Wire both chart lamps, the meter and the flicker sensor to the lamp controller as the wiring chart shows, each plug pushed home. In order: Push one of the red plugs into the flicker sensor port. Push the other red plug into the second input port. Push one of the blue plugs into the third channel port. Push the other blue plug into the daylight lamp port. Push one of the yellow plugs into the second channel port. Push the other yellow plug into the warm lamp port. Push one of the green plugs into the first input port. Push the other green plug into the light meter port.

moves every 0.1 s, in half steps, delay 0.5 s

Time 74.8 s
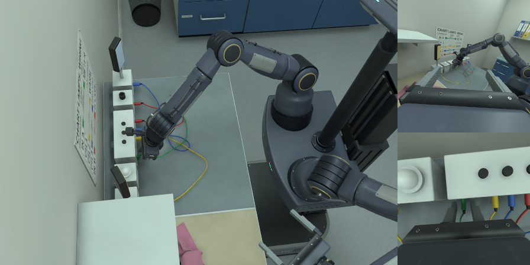C560 R459828410462592495488500599031e530732459 L560753324433507573573488568110e667737319

R544476588500542500500e542452529
R543492609500552500500
R541500613500554500500
R538502614500556500500
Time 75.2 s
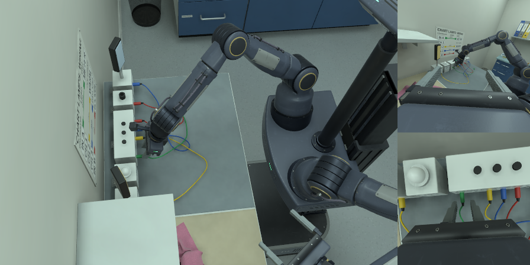C560 R465818413462592496491500600031e536723462 L560753324433507574573488568110e667737319

R539504617500556500500
R539504618500556500500
R540504615503556499500
R537506607503550499500
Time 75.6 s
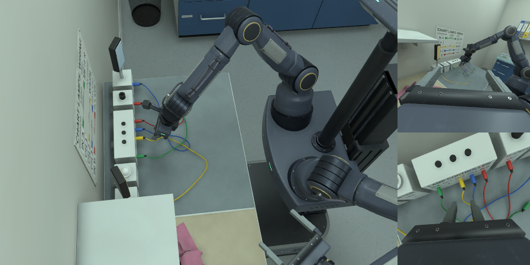C560 R474815433462592509524501597031e544714467 L560753324433507574573488568110e667738319

R536510597500544500500
R529518578500534500500
R525524563500524500500
R519524544500514500500
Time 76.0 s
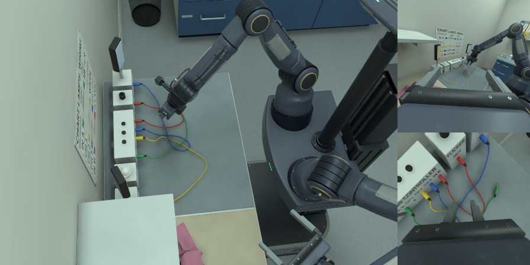C560 R482816456469592523560501580031e550709471 L560753324433507574573488568110e667738319

R514518531
R508510515503502499500e495504506
hold
R500500500500500500500
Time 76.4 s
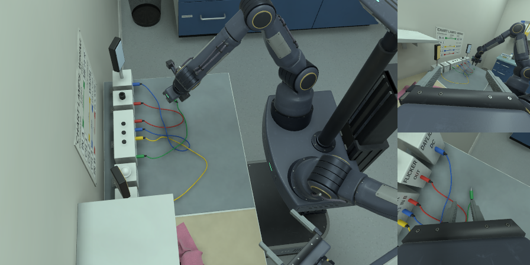C560 R488820473476592530579500562031e551708474 L560753324433507573573488568110e667738319

hold
R501502503
R499522506500494500500
R497542512500490500500
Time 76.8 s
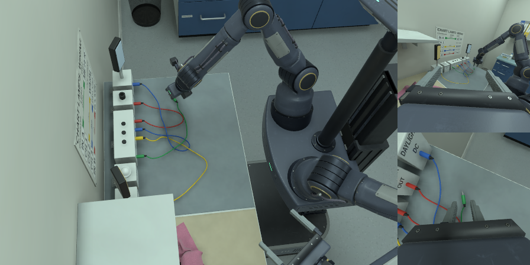C560 R489822477477592532581500559031e551709475 L560753324433507573573488568110e667738319

R497550512500490500500
R495546511
R497534507499496502500
R497522505
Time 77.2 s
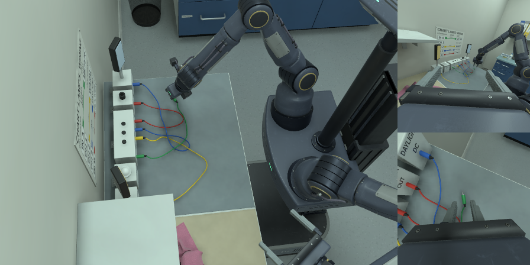C560 R489824477476592531580500561031e550710475 L560753324433507573573488568110e667738319

R501510503
hold
hold
R501500503500500500468
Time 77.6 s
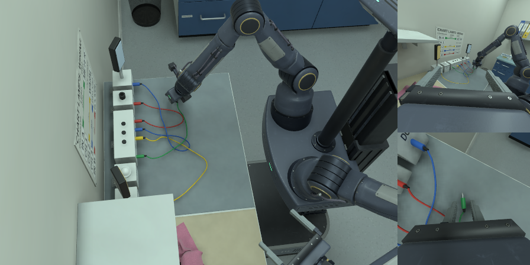C560 R488834479475592530576500564031e544714473 L560753324433507573572488568110e667738319

hold
hold
hold
hold
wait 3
